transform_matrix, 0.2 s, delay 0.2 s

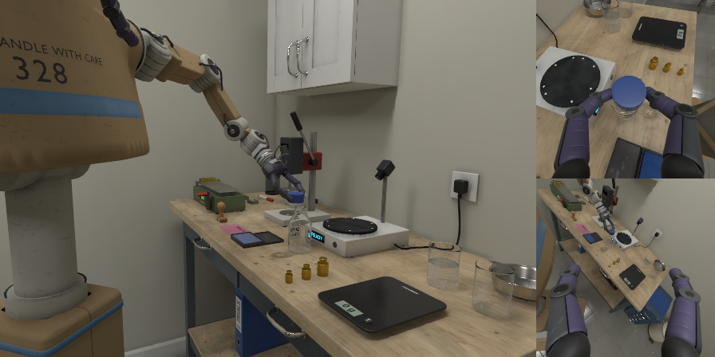R 277 -15 525, 21 87 -45, 93 -4 36, 126, tips 0 -74 146, 0 74 147. L 320 581 167, 70 -32 -64, -42 -91 0, 39, tips 0 33 146, 0 -23 146. Camera 558 -469 380, -29 94 -15, 95 30 1
right matrix: -0.292 0.933 0.212 0.277 0.500 -0.040 0.865 -0.015 0.816 0.358 -0.455 0.525; gripper: 0.126; thumb: 0.000 -0.074 0.146; index: 0.000 0.074 0.147
left matrix: 0.581 -0.421 0.697 0.320 -0.269 -0.907 -0.324 0.581 0.768 0.001 -0.640 0.167; gripper: 0.039; thumb: 0.000 0.033 0.146; index: 0.000 -0.023 0.146

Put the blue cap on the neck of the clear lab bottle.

right matrix: -0.292 0.933 0.212 0.278 0.499 -0.040 0.866 -0.014 0.816 0.359 -0.454 0.525
left matrix: 0.528 -0.568 0.631 0.336 -0.361 -0.823 -0.439 0.582 0.769 0.005 -0.640 0.156; gripper: 0.024; thumb: 0.000 0.003 0.136; index: 0.000 0.017 0.125
